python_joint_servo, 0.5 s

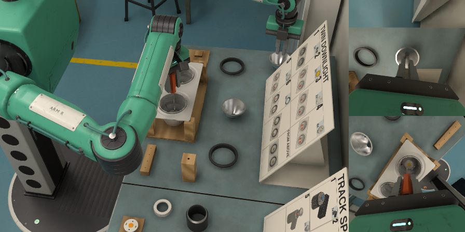R joints 86 24 -79 111 -91 100 -52, 490 -29 946, 1 0 -100, -66 -75 -1, 25. L joints 85 20 -80 42 -99 92 -78, 806 251 881, 0 0 -100, 98 -17 0, 9. Torso joints 557. Base. Camera 738 -957 1868, -18 65 -74, 98 19 -6
right.servo_j([1.501, 0.414, -1.387, 1.940, -1.592, 1.739, -0.899])
right.gripper.move(0.025)
left.servo_j([1.477, 0.352, -1.394, 0.741, -1.736, 1.602, -1.367])
left.gripper.move(0.009)
torso.move(0.557)
base.move(0.000, 0.000, 0.000)

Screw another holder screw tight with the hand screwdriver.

right.servo_j([1.498, 0.413, -1.387, 1.938, -1.595, 1.741, -0.739])
right.gripper.move(0.000)
left.servo_j([1.477, 0.351, -1.394, 0.739, -1.736, 1.602, -1.367])
left.gripper.move(0.010)
